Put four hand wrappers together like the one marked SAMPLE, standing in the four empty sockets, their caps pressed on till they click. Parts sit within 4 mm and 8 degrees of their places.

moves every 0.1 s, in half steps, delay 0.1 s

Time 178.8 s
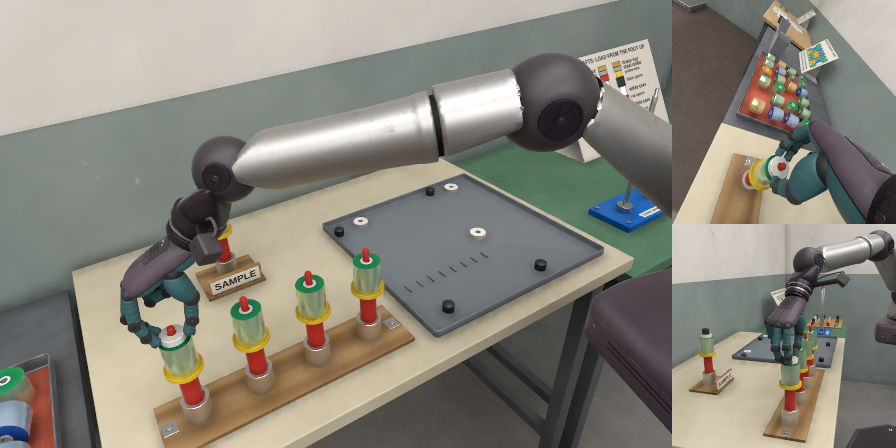C532 R437609370501600499402500481027t515523624i524565625m506566625r490543556l478542551e551543376

hold
Rt501507499i499497499m500497499
R504498501500502500500t500502500i500499500m500499500
R504496501t500499500i500501500m500501500
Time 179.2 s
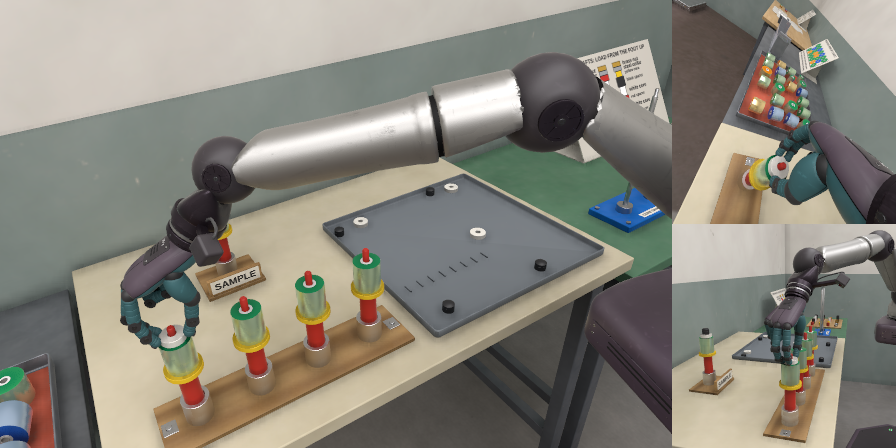C532 R437610370501600499402500481028t516523624i524565625m506566625r490543556l478542551e551543376

R504492501t500497500i500503500m500503500
R504482499t500495500i500505500m500505500
R506470500t500494500i500510500m500508500r500498503l501498502
R518452509t500498500i500507500r500499503l500499503
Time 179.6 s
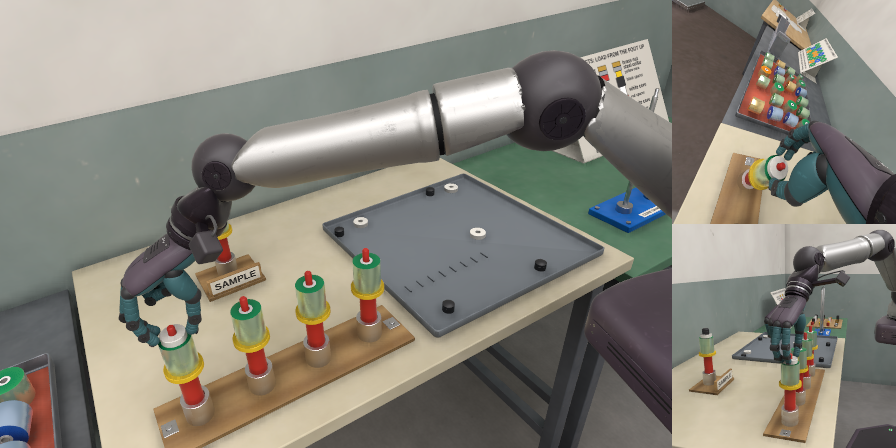C532 R438608370501600499402500482036t515519624i524569626m506570625r490543556l478542551e551542376

R534440521r500498506l500499504
R560442547500502500500r500499503l500499503
R583456568r500500502l501498504
R602476583500504500500r500500502
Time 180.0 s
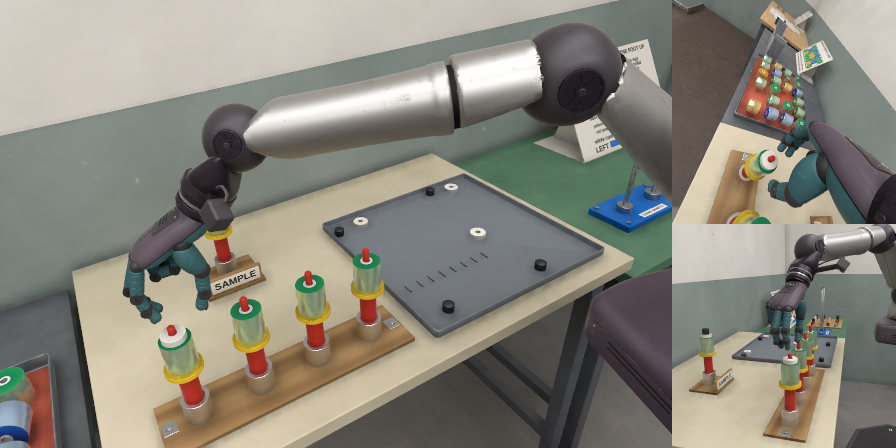C532 R443600375500600499402500482042t515518624i524575626m506575625r490541562l478540555e556536377

R612490590l501499503
R618502594500504500500r500500502
R620510594r500500502
R619514596502504501500
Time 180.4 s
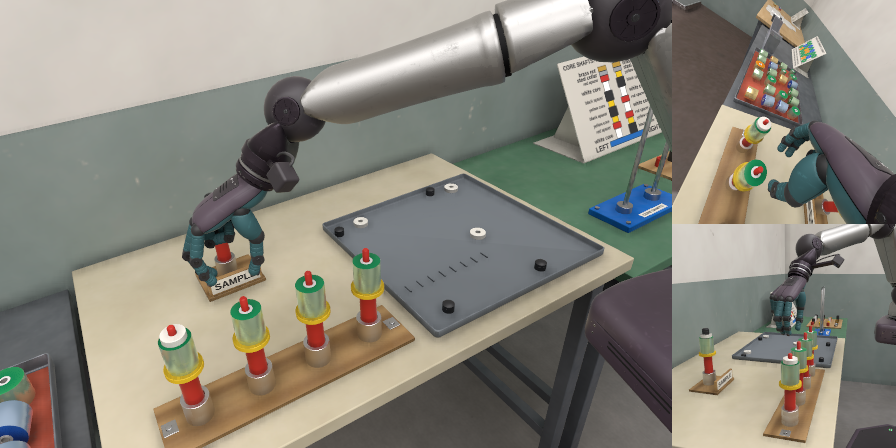C532 R459599389500600499401500484042t515518624i524575626m506575625r490541564l479538559e569523384

R620514594
R622516595500504500500r500499501
R622516593501504498500e575466530
R622518595501504498500l500501501e571470527
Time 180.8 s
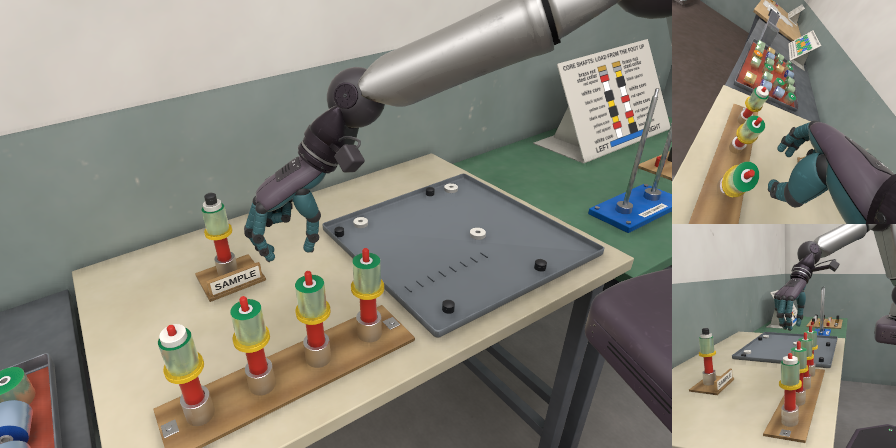C532 R477601404499600499401499486042t515518624i524575626m506575625r490540565l479538559e582515391

R620516594
R620516594500504500500
R620518592
R621518590500504500500
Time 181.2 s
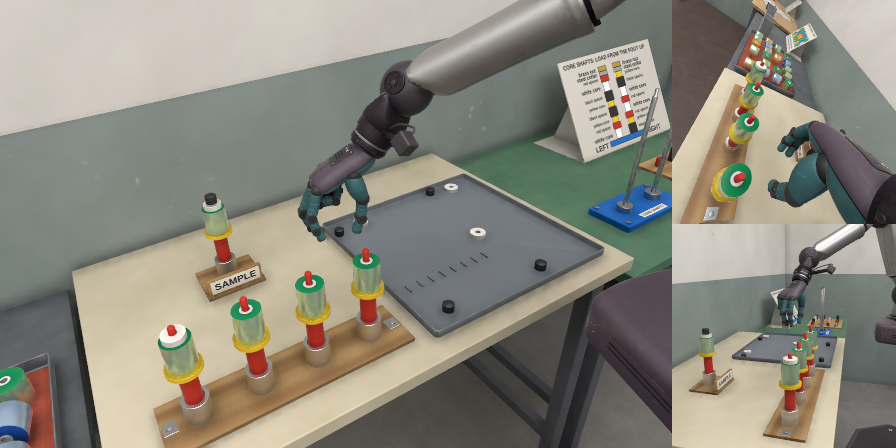C532 R495604419500600500401500488042t515518624i524575626m506575625r490540566l478539560e593510396

R621518590
R620518592500504500500
R618518594
R620518594500504500500
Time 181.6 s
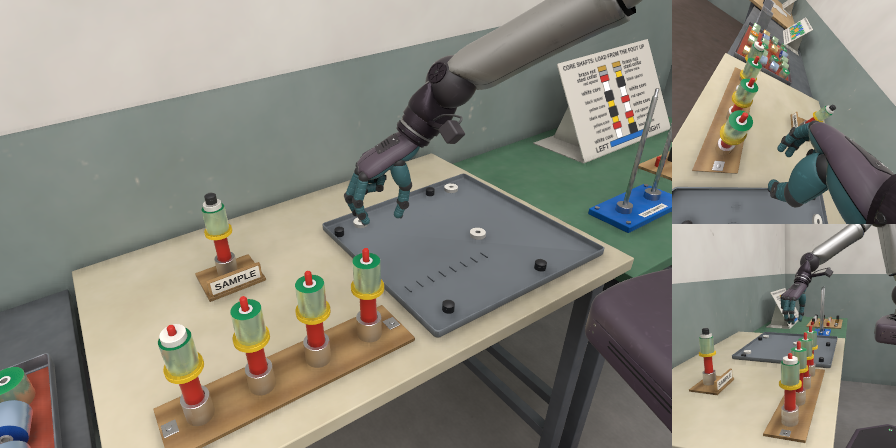C532 R514607433499600500401499490042t515518624i524575626m506575625r490540566l478539560e603508400

R620518594e537498518
R620516592500504500500
R618516592500504500500
R618518592500504500500
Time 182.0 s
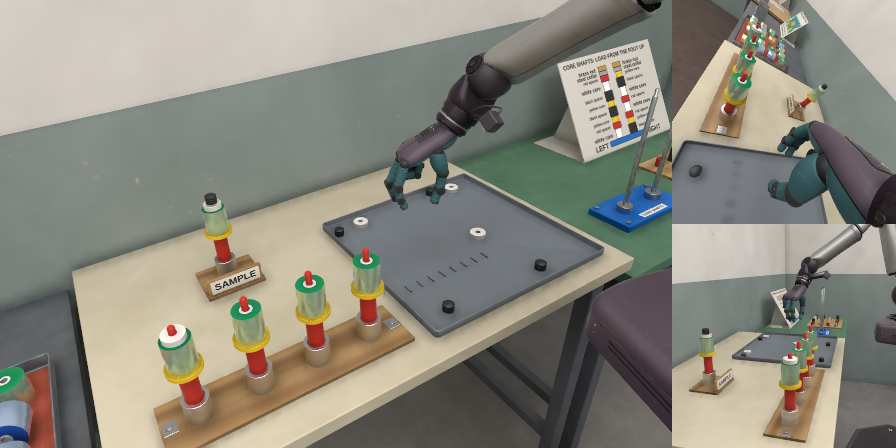C532 R532610448499600500400499491042t515518624i524575626m506575625r490540566l478539560e610508403

R619522596500504500500
R619528596
R617536596500504500500
R611552588
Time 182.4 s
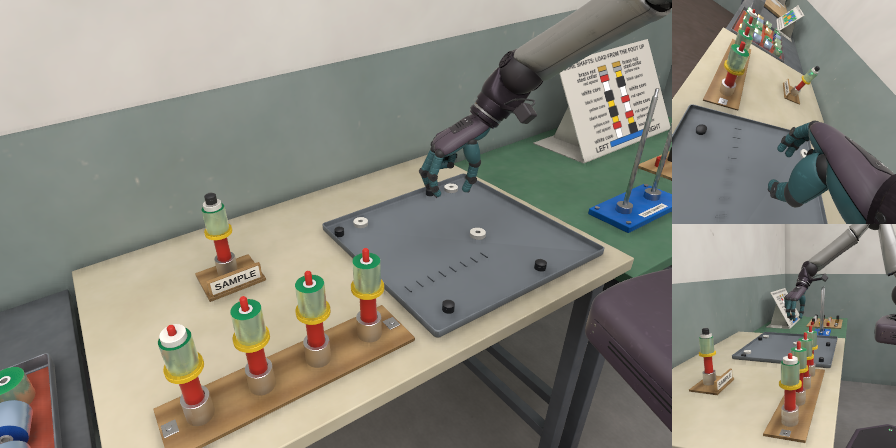C532 R549614463499600500400499493042t515518624i524575626m506575625r490540566l478539560e614509408

R599568578502504501500
R580584563
R562594548502504499500
R542590530
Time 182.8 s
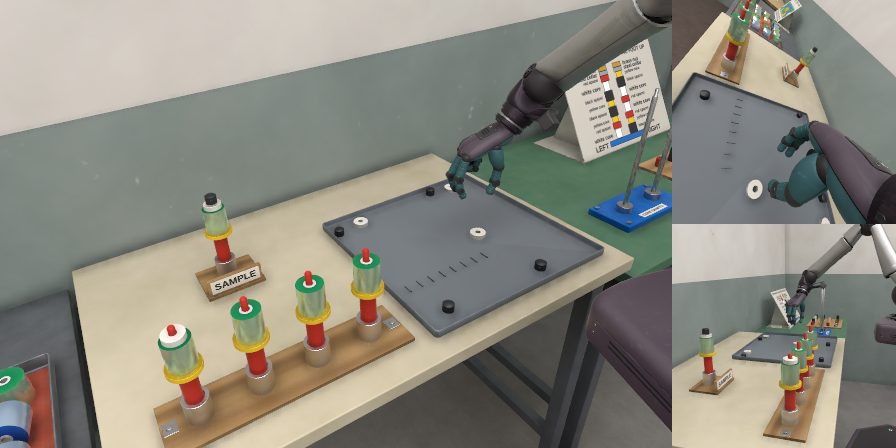C532 R564624476499600500400499495042t515518624i524575626m506575625r490540566l478539560e618514419

R525582515e500538554
R512564503500502500500
R504548499
R501532498
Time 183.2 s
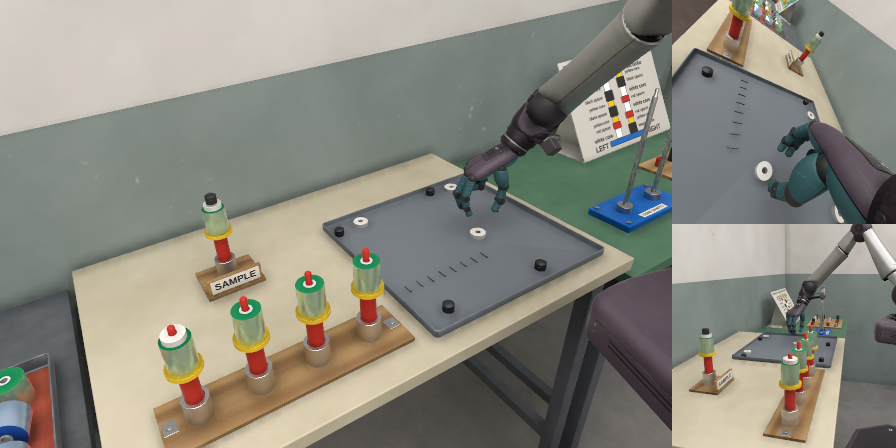C532 R568637478499600500400499496042t515518624i524575626m506575625r490540566l478539560e619520428

R501522498
hold
hold
hold
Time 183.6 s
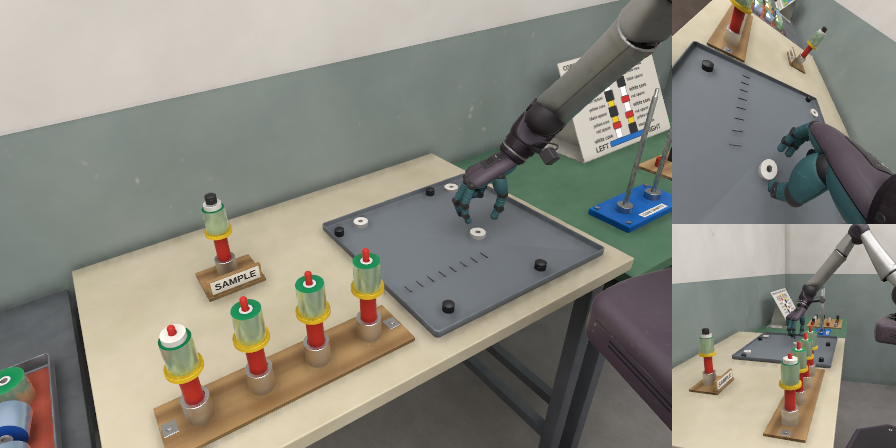C532 R568641478499600500400499497042t515518624i524575626m506575625r490540566l478539560e619522431

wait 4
R501498498
hold
hold
R501508498
R501518498
R501532498
R501542498
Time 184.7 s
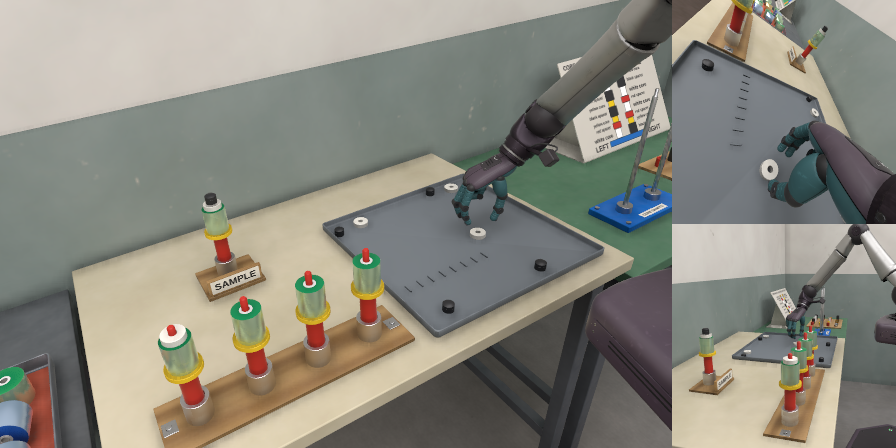C532 R567642478499600500400499497042t515518624i524575626m506575625r490540566l478539560e619523431

R501542498
R501536498
R502524499
R502516499
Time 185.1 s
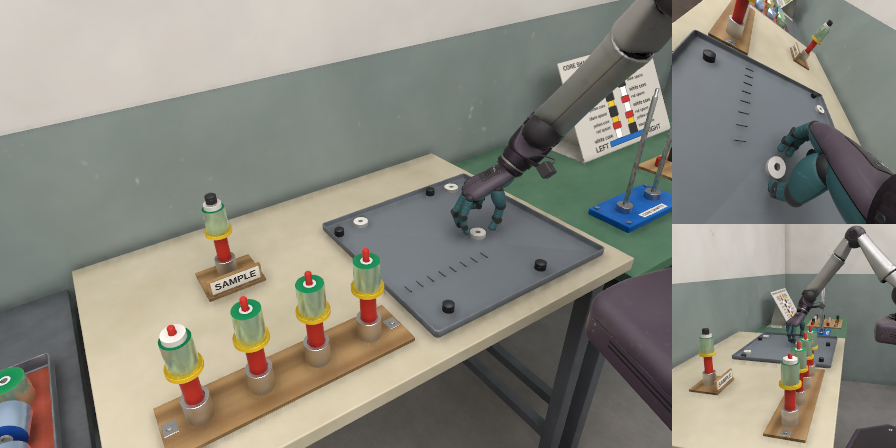C532 R567648478499600500400499497042t515518624i524575626m506575625r490540566l478539560e620526435

hold
hold
hold
hold
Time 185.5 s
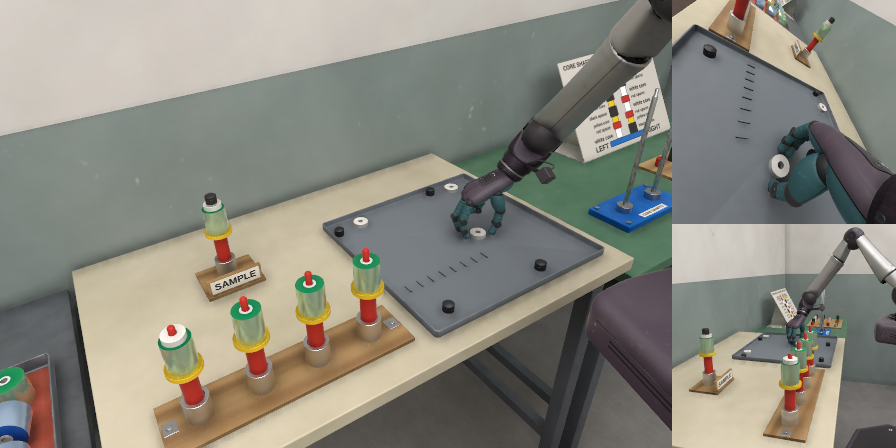C532 R567650478499600500400499497042t515518624i524575626m506575625r490540566l478539560e620528437

Rt500505500i500494500m500495500
R501500498500498500500
Ri500494500m500495500
Rt500505500i500494500m500495500
R501500498500498500500i500494500m500495500
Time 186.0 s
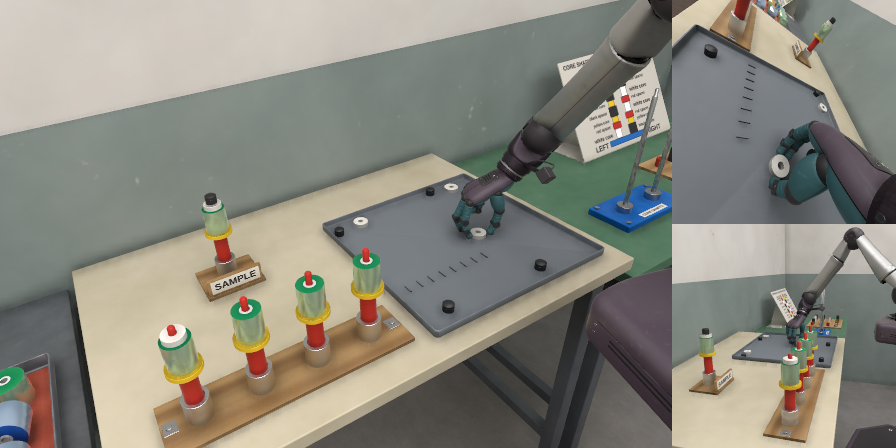C532 R567650478500600500400500496033t515522625i524569626m506570625r490540566l478539560e620528437

Rt500505500i500494500m500495500
Rt500501500i500499500m500498500
R500500500499498502500t500506499i499497499m500499499l500500499
R500494500t500511497i499496498m500497498r500500497l501500497
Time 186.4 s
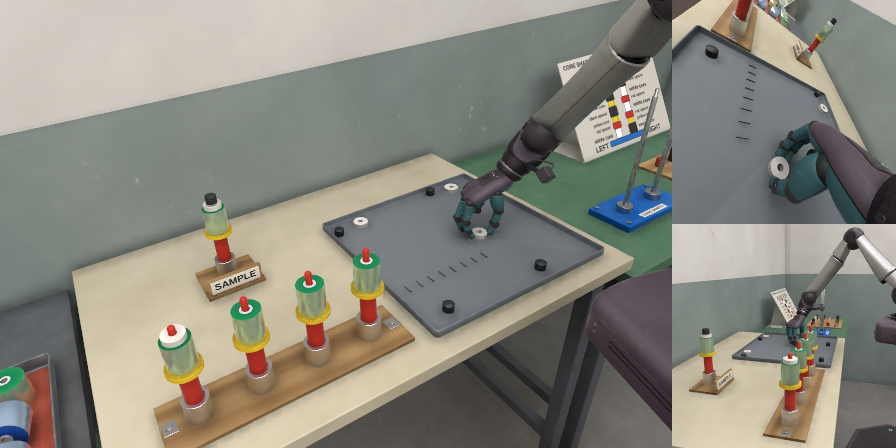C532 R567650478500600500400500495029t515522625i524565626m506567626r490540566l478539560e619528437

R501482498
R497462495i499494499m500496499r500500497
R490442489r500500497l501500498
R470424471t501509499m500495499l501500498
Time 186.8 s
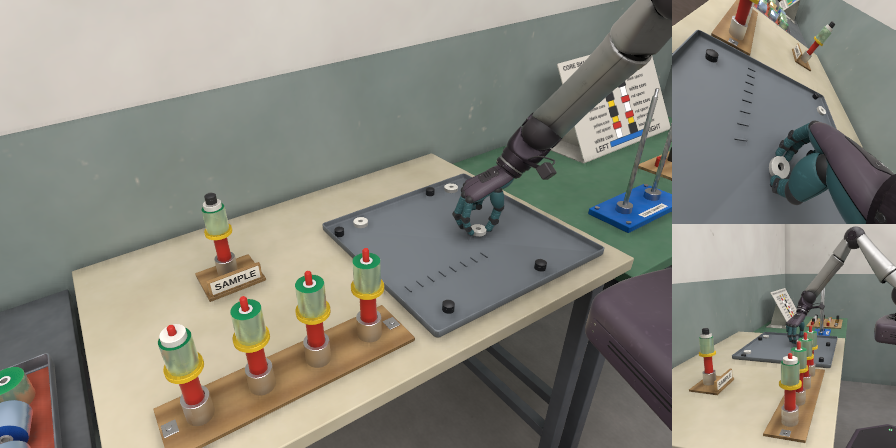C532 R567647478499600500400499495027t515524624i524565626m506567625r490540563l479539557e620527436

R448414453500498500500r500500497l500500498
R425412432r500500497l500500498e466444420
R412416420
R402424409500498500500m500496499r500501497l500501498
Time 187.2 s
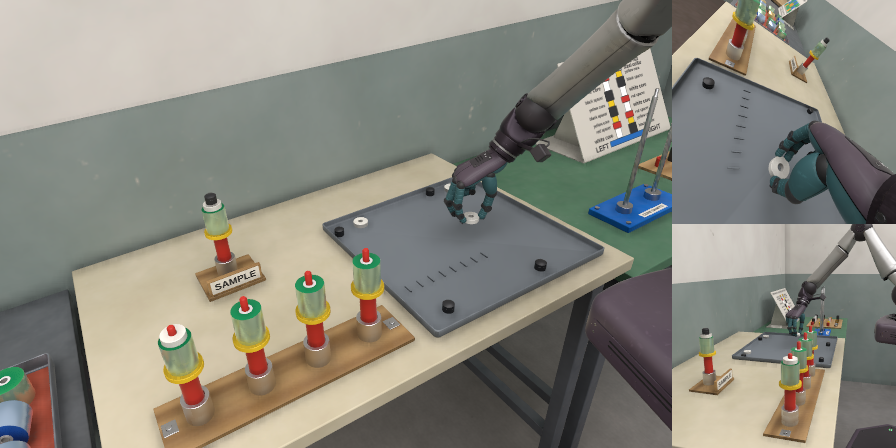C532 R559634471499600500400499494027t515524625i524565626m506566625r490540559l479540554e617519427

R397434404
R397440400500498500500
R395444399500498500500r500501499l500501498
R392444401
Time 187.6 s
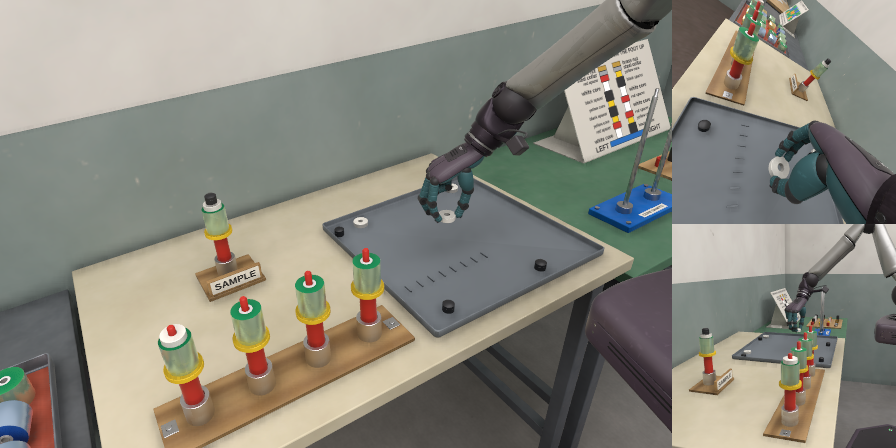C532 R543624456499600500400499493027t515524625i524565626m506567625r490541557l478541552e612512414

R390444402500498500500
R390446402t502510498r499502499
R390446402499498502500
R390446400
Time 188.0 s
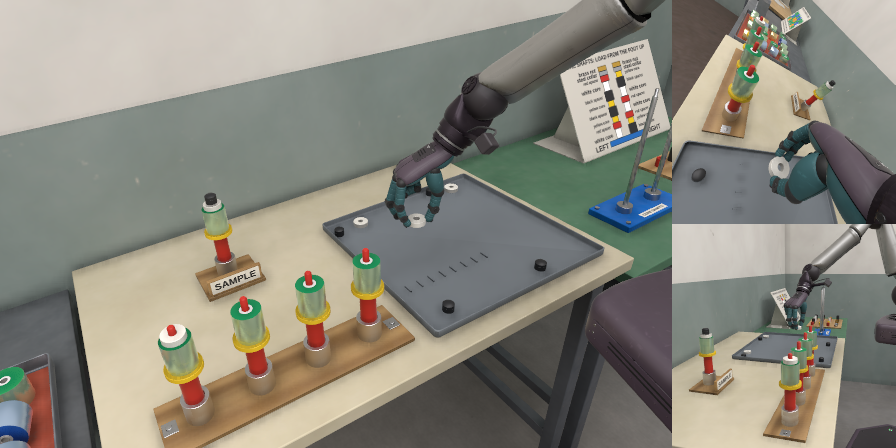C532 R526616441500600500400500492027t515524625i524565626m506566625r490542556l478541551e607509405

R392444401499498502500
R393444399
R392444401501498502500
R392444402e452502454
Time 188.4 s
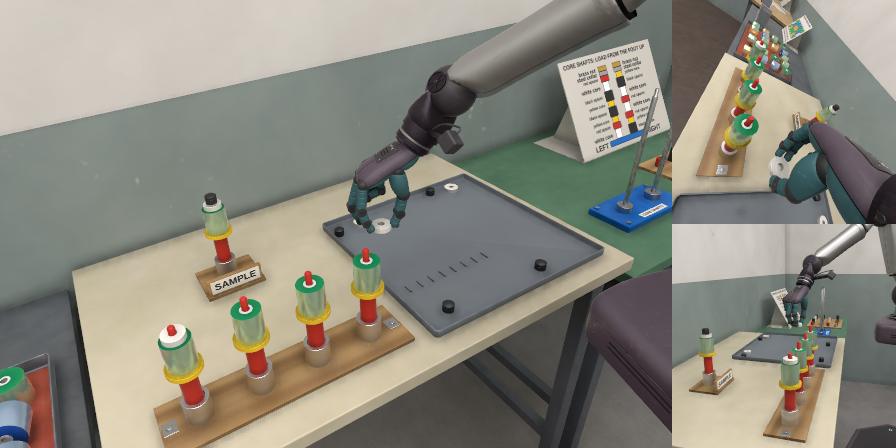C532 R509608426500600500400500491027t516524625i524565626m506566625r490543556l478541551e602508398

R389442404501496502500
R389442404
R388444401
R390448400500498500500
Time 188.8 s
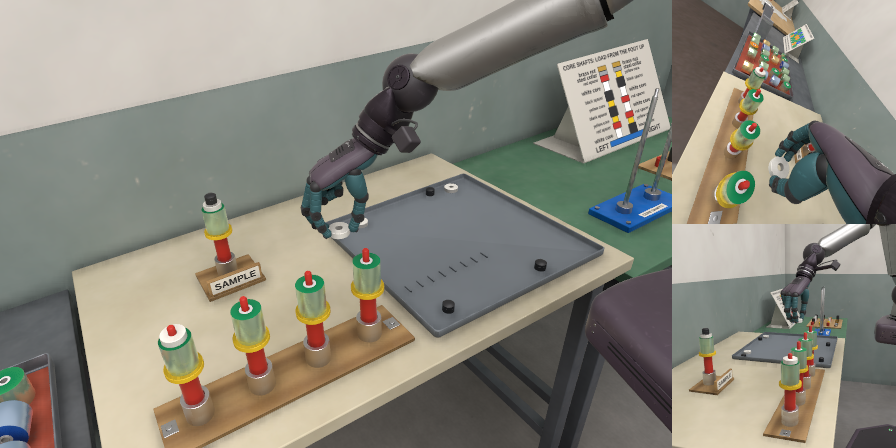C532 R491599412499600500401499490027t516524625i524565626m506566625r490543556l478541551e595509392

R390448400
R393452399
R394456401
R403468408500498500500
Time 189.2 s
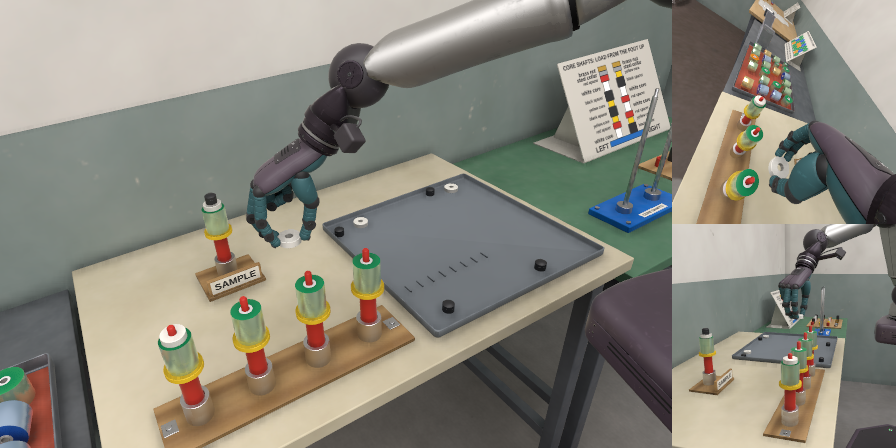C532 R474592396499600500401499489027t516524625i524565626m506566625r490543556l478541551e585512386

R414482419
R439504442
R461520460
R482528481
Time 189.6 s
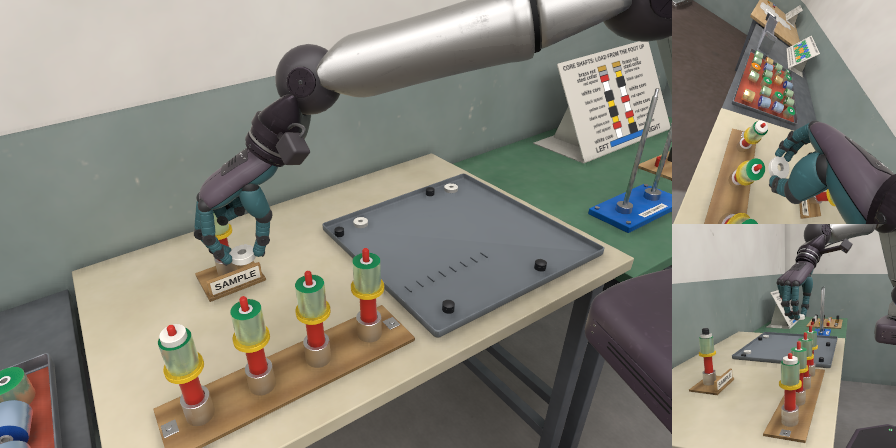C532 R461590385500600500401500488027t516524625i524565626m506566625r490543556l478541551e575518381

R494524490t500510498
R501518496
hold
R504506499
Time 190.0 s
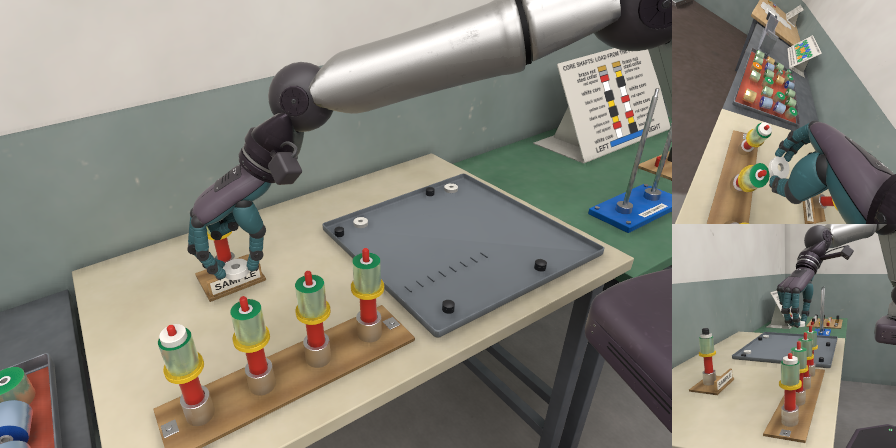C532 R459594383500600500401500488027t515524625i524565626m506567625r490543556l478541551e572520380

hold
hold
R504500501
hold
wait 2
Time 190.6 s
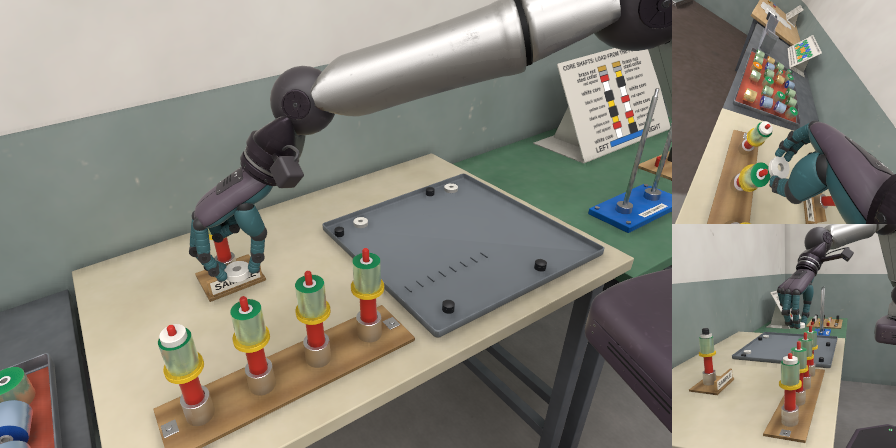C532 R459594383499600500401499488027t515524625i524565626m506567625r490543556l478541551e572520380

hold
R504498501
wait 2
R502508499
R503518497498500501500
R503534497
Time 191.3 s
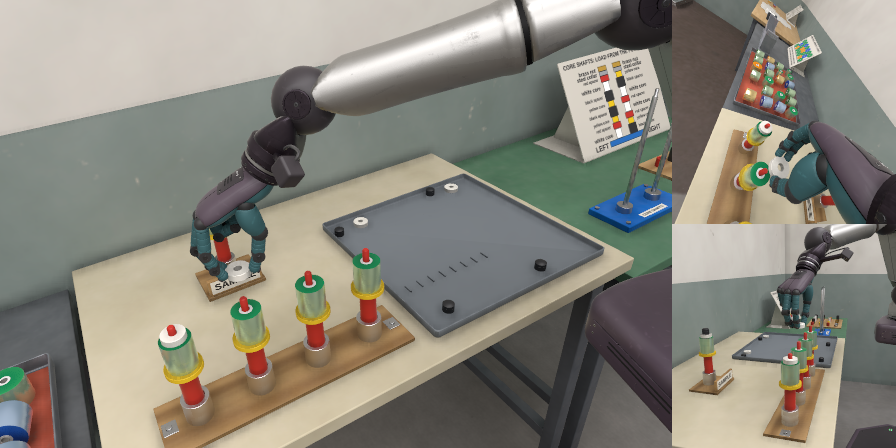C532 R460594383499600500401499488027t515524625i524565626m506567625r490543556l478541551e572520381

R503544497495500503500
R502544499
R502536499e487512501
R501524498
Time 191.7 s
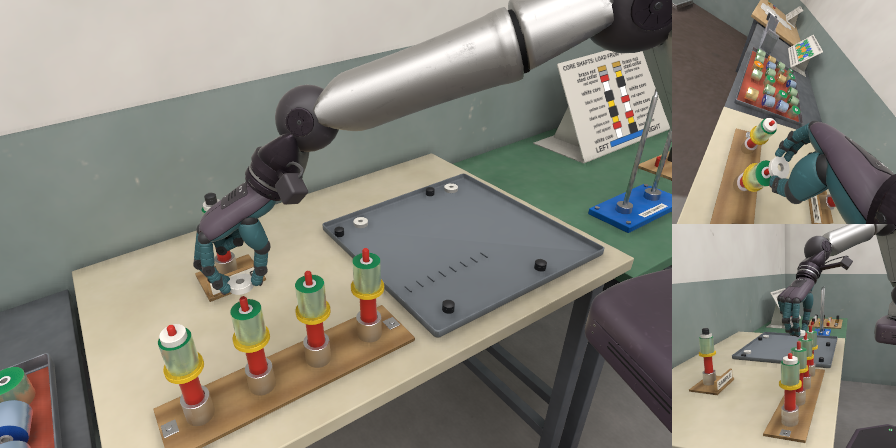C532 R460601383499600498401498488027t515524625i524565626m506567625r490543556l478541551e571521382

R502518499
R502514499
R502510499
R502506499
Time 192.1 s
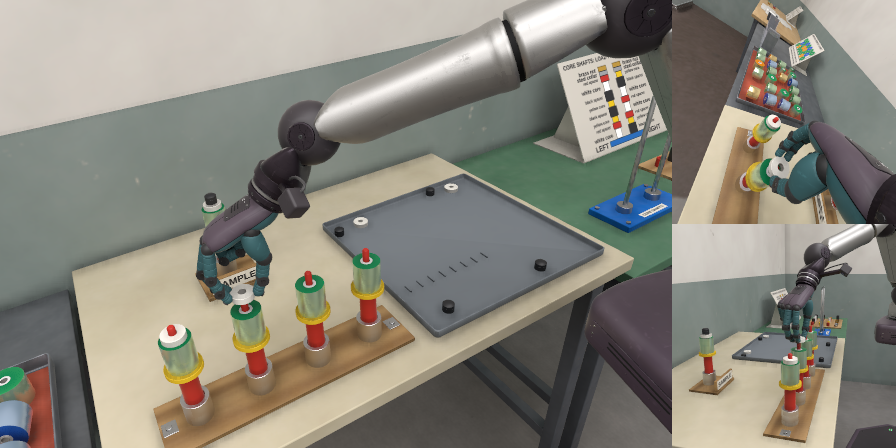C532 R460604383498600497401498488027t515524625i524565626m506567625r490543556l478541551e570522382

hold
hold
hold
R502512499
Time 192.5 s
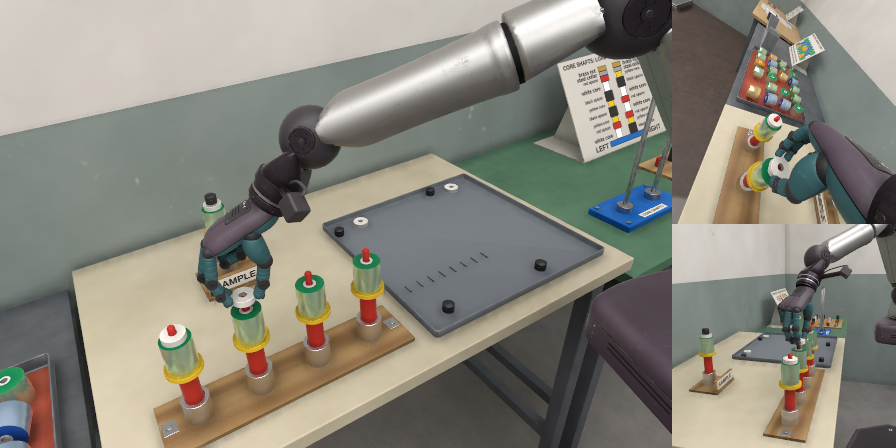C532 R460605383498600497401498488027t515524625i524565626m506567625r490543556l478541551e570522382

R502522499
R502526499
R502522499
hold
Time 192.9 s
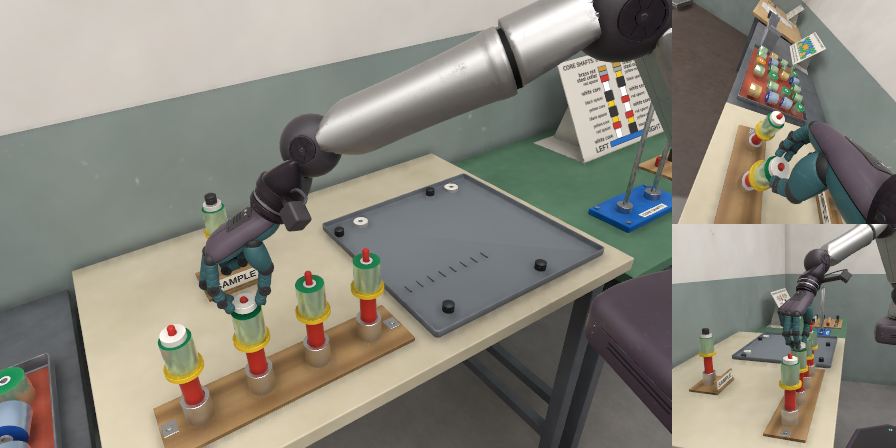C532 R460608383498600497401498488027t515524625i524565626m506567625r490543556l478541551e569523382

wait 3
R502500501t500505499i500497499m500498499
R502498501t501500500i500499500m500499500
R502496501t500498500i500502500m500502500
R502492501t500496500i500505500m500504500
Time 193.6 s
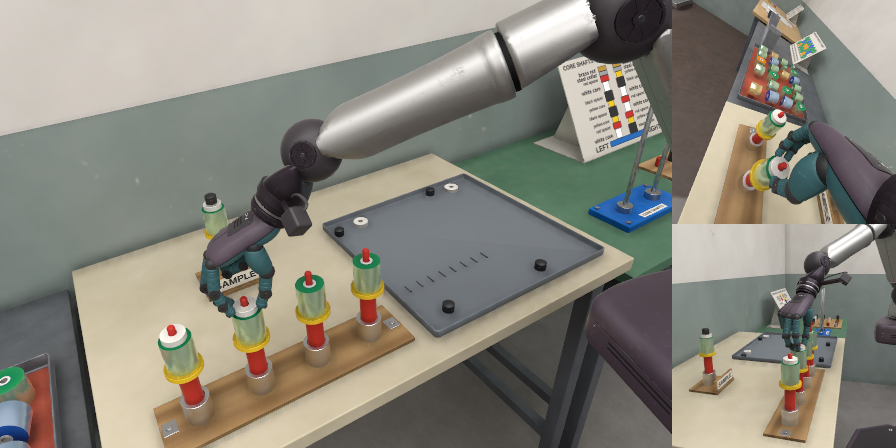C532 R460609383498600497401498488029t515522625i524565626m506567625r490543556l478541551e569523382

R502482501t500492500i500512500m500509500r500499502l500499501
R505468503t500494500r501497503l501497503
R511454520t500499500i499506500r500498506l501498505
R520446543m500501500r500499504
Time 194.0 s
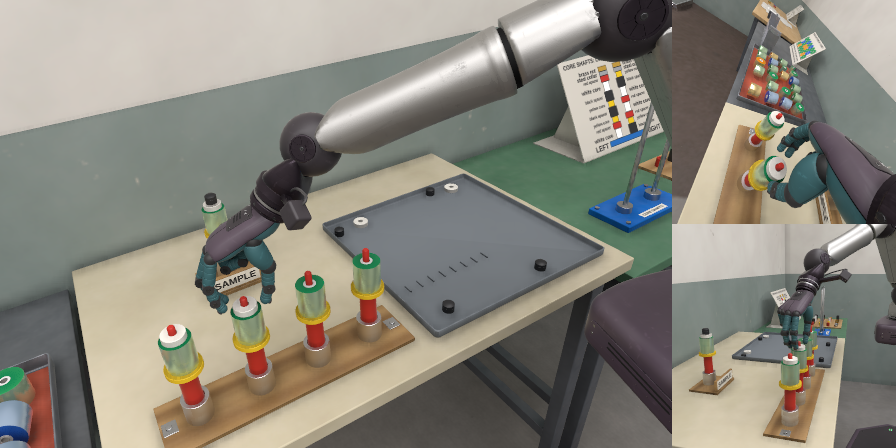C532 R460607383498600497401498488045t515516625i524576626m506575626r490541558l478539553e569523382

R531458579i500499500r500500503
R542476607500498500500r500500502l500501503
R551502628r500500502l500500504
R554520637501496498500r500500502l500500503
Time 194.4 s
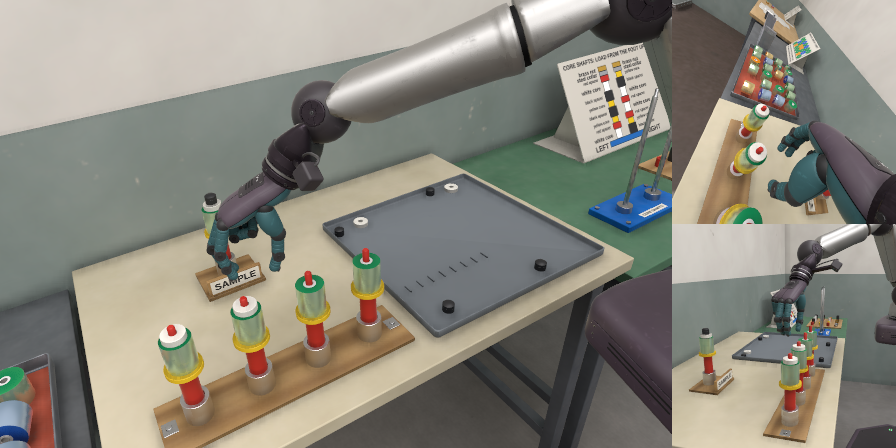C532 R464601395498600498401498488043t515518625i524576626m506576626r490540563l478539557e574520387

R558532640r500500502
R559536642502496501500r500500502e519510576
R561538643502496501500r500500502
R561540643
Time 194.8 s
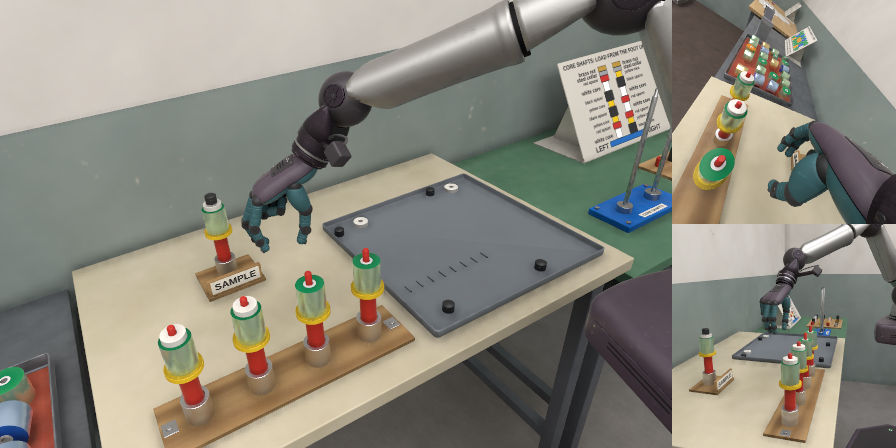C532 R472606417499600498401499486043t515518625i524576626m506576626r490540565l478539559e577520399

R561542643
R559542642500498500500
R560542640500496500500
R558542638
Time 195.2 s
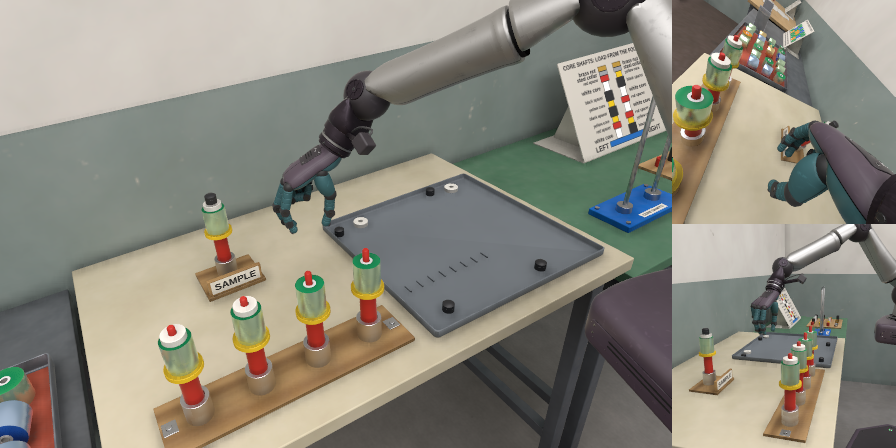C532 R481612439499600498401499484043t515518625i524576626m506576626r490540566l478539559e580523411

R558542638502496501500
R556544639
R558542638502496501500
R560542638e508564570
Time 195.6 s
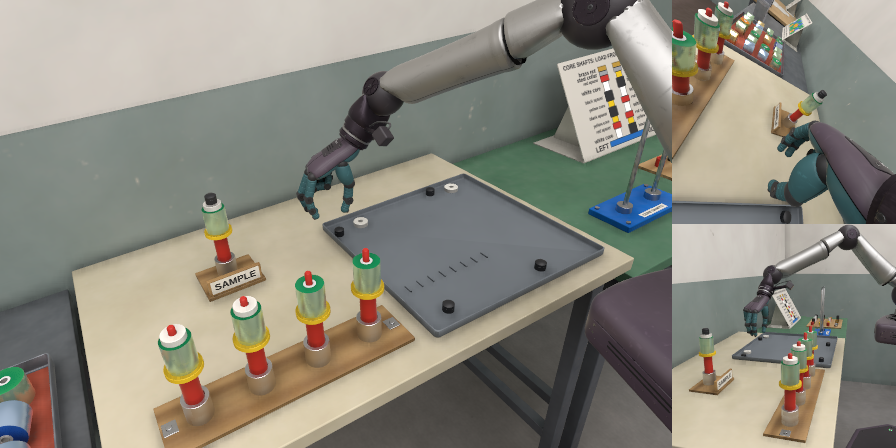C532 R489619461499600499402499482043t515518625i524576626m506576626r490540566l478539559e583530423

R563544637
R561546635502498499500
R555550625
R546554612502496501500
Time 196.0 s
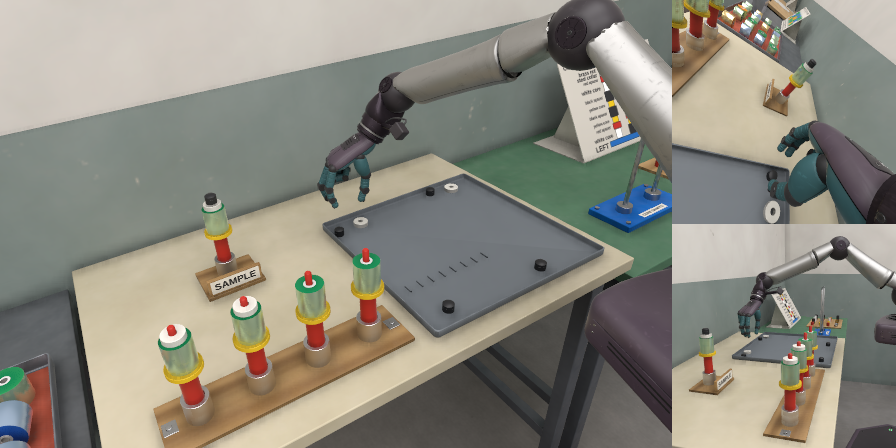C532 R498626482499600499402499481043t515518625i524576626m506576626r490540566l478539559e585540434

R537556587
R527556563
R517550536
R510542517
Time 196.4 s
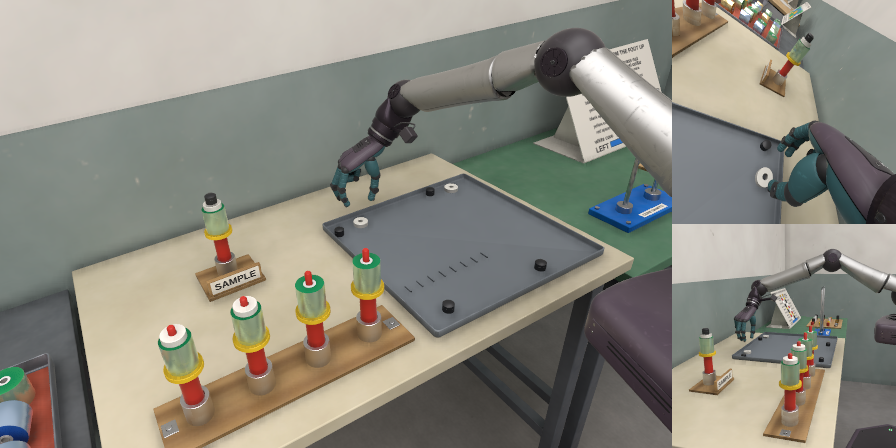C532 R503635496499600500402499479043t515518625i524576626m506576626r490540566l478539559e586552442

R503530505
R500520500
R501510498
hold
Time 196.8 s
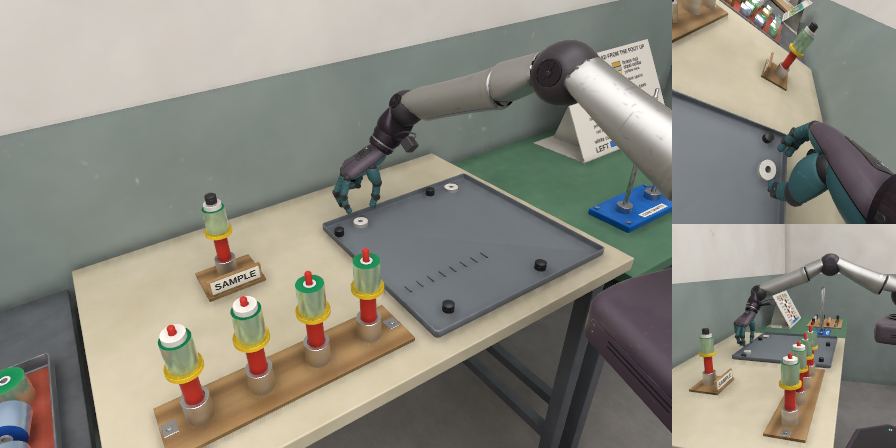C532 R504640497499600500402499479043t515518625i524576626m506576626r490540566l478539559e585557444

hold
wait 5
R501496496
hold
hold
